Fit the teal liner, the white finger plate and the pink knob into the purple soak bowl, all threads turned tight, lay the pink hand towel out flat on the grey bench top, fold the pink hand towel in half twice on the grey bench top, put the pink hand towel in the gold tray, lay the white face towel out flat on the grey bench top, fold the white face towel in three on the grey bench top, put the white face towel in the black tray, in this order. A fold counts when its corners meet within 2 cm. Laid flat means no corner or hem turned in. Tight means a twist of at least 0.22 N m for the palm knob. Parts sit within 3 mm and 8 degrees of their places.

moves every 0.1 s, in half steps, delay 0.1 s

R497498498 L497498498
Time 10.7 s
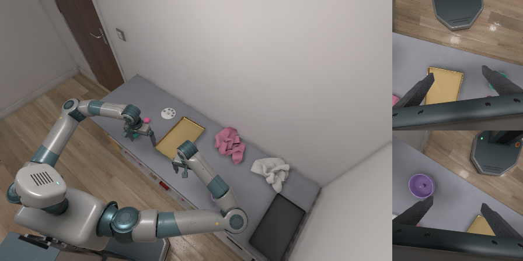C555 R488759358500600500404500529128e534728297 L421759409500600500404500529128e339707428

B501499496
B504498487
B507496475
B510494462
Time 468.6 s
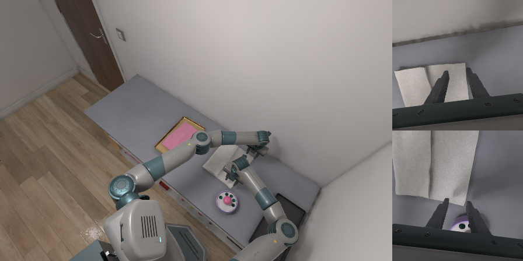C555 R548807367495600505577507437046e584737284 L587807411501599513577507437046e502730390

hold
hold
hold
hold
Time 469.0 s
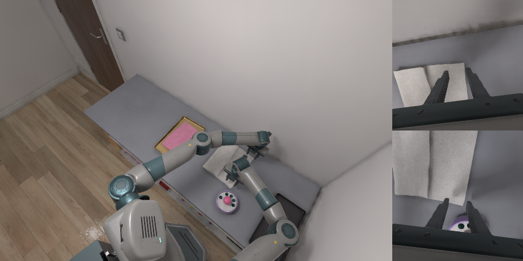C555 R550807366494600505577507436046e584737283 L588807410501599513577508437046e503730389

R497514498 L496512499
R496530495 L498528499
R496542492 L499542497
R496544492500502500500 L501542498498500499500
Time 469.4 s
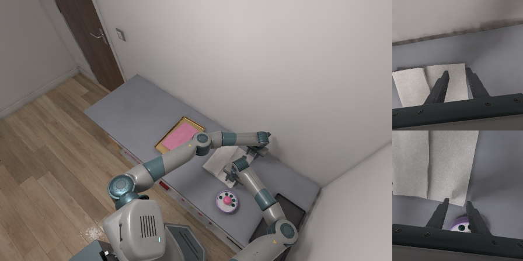C555 R549811365494600505577507437046e584740283 L588811411501599513577507437046e503732387

R496542495 L499542497
R498540496 L498540499
R497528498 L497528498
hold
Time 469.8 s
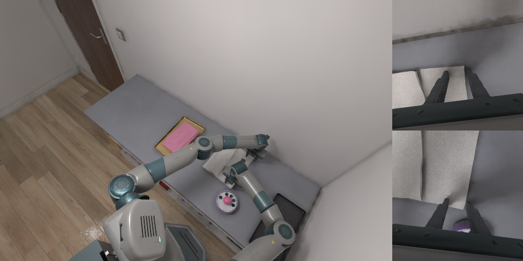C555 R549819365494600505576507436046e583744282 L589819411501599512577506436046e505736384

R498502499
hold
hold
R497500501498500499493 L493502500500500500493
R493500503498500499490 L491502503500500500487
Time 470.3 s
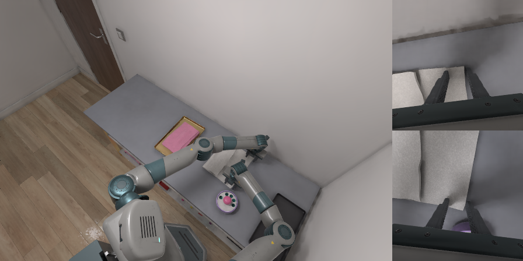C555 R549819365495600505576507436044e583744283 L588818411502599512577506436046e505736384

R492498504498500499494 L487502505
R491498506498500499490 L487500505501500498493
R491498506 L487500505
R491498506499500497494 L489500505499500497494
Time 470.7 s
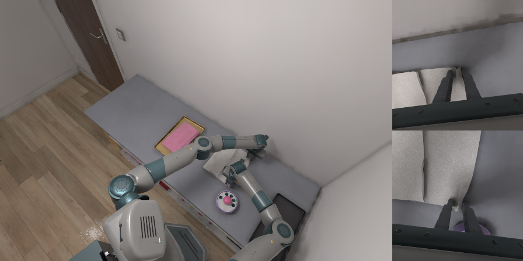C555 R548819365495600504576506436026e582744284 L587818411502599512577506436026e503736387

R492498504 L488498506498500499500
R494498505499500497493 L488500506498500499493
R492500504 L489500505
R491500506500500500495 L489500505500500500496
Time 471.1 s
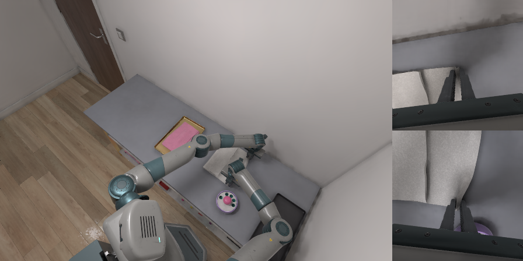C555 R546818367496600504576505436013e581744286 L586818412503599511577505436012e501736389

R492500504 L489500505
R492498504 L489500505500500500497
L491500503
L492500502500500500503
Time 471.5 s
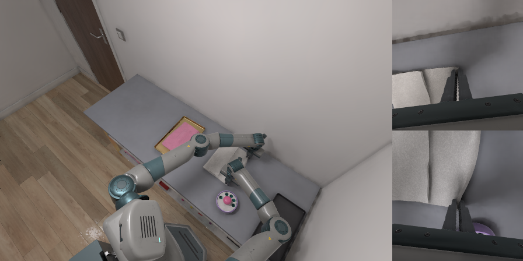C555 R545818368496600504576505436007e580744287 L585818413503599511577505436005e500736391

hold
L496500499500500500495
R497500501 L496500499
L494500501
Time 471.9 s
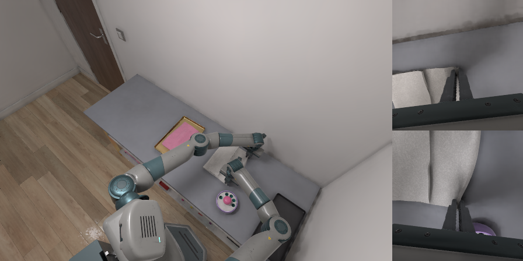C555 R545818368496600504576505436007e580744287 L585818413503599511577505436004e500736391

hold
hold
hold
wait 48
R494490501498500499500 L492490502499500497500
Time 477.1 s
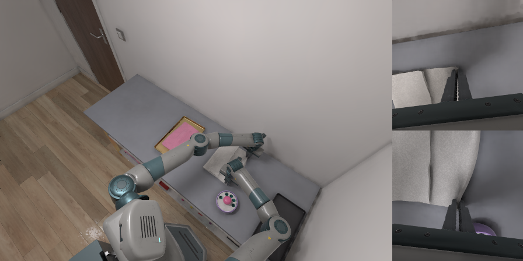C555 R545818368496600504576505436007e580744287 L585818414503599511577505436004e500736391

R489478505496500495500 L485478507498500496500
R482464512495500494500 L478462514495500494500
R476454517494500491500 L475452519493500493500
R472452522494500491495 L467452523491500492500
